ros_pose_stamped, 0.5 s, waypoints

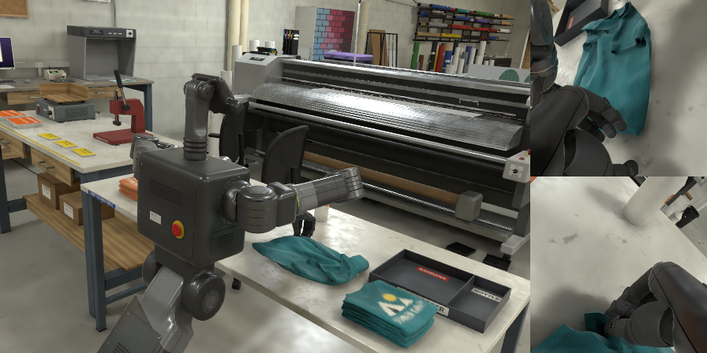R 535 25 18, 0 0 -100, 99 13 0, 0, tips 15 40 126, 22 54 127, 4 50 127, -12 47 122, -27 49 109. L 356 141 83, 0 0 -100, -37 93 0, 35, tips 15 -22 124, 21 -72 126, 4 -72 125, -13 -73 121, -27 -75 109. Base. Camera -770 -941 778, 71 63 -31, 68 -74 6
right_pose: {position: {x: 0.5353, y: 0.0249, z: 0.0183}, orientation: {x: 0.660, y: 0.751, z: 0.001, w: 0.002}}
right_gripper: {position: 0.0000}
right_thumb: {thumb_x: 0.0154, thumb_y: 0.0401, thumb_z: 0.1261}
right_index: {index_x: 0.0217, index_y: 0.0538, index_z: 0.1267}
right_middle: {middle_x: 0.0040, middle_y: 0.0502, middle_z: 0.1271}
right_ring: {ring_x: -0.0123, ring_y: 0.0471, ring_z: 0.1220}
right_little: {little_x: -0.0274, little_y: 0.0487, little_z: 0.1091}
left_pose: {position: {x: 0.3562, y: 0.1406, z: 0.0829}, orientation: {x: -0.188, y: 0.982, z: -0.001, w: 0.001}}
left_gripper: {position: 0.0352}
left_thumb: {thumb_x: 0.0153, thumb_y: -0.0215, thumb_z: 0.1245}
left_index: {index_x: 0.0211, index_y: -0.0717, index_z: 0.1258}
left_middle: {middle_x: 0.0041, middle_y: -0.0718, middle_z: 0.1251}
left_ring: {ring_x: -0.0127, ring_y: -0.0728, ring_z: 0.1213}
left_little: {little_x: -0.0275, little_y: -0.0749, little_z: 0.1092}
base: {forward: 0.0000, left: 0.0000, turn_left: 0.000}

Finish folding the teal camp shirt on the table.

right_pose: {position: {x: 0.5528, y: 0.0206, z: 0.0433}, orientation: {x: 0.659, y: 0.752, z: -0.001, w: 0.000}}
right_gripper: {position: 0.0005}
right_thumb: {thumb_x: 0.0183, thumb_y: 0.0756, thumb_z: 0.1100}
right_index: {index_x: 0.0195, index_y: 0.0333, index_z: 0.1182}
right_middle: {middle_x: 0.0048, middle_y: 0.0391, middle_z: 0.1210}
right_ring: {ring_x: -0.0123, ring_y: 0.0469, ring_z: 0.1219}
right_little: {little_x: -0.0280, little_y: 0.0484, little_z: 0.1090}
left_pose: {position: {x: 0.3572, y: 0.1413, z: 0.0823}, orientation: {x: -0.190, y: 0.982, z: 0.000, w: 0.001}}
left_gripper: {position: 0.0354}
left_thumb: {thumb_x: 0.0154, thumb_y: -0.0212, thumb_z: 0.1245}
left_index: {index_x: 0.0211, index_y: -0.0722, index_z: 0.1254}
left_middle: {middle_x: 0.0041, middle_y: -0.0720, middle_z: 0.1252}
left_ring: {ring_x: -0.0127, ring_y: -0.0729, ring_z: 0.1213}
left_little: {little_x: -0.0274, little_y: -0.0761, little_z: 0.1092}
base: {forward: -0.0001, left: 0.0000, turn_left: 0.000}
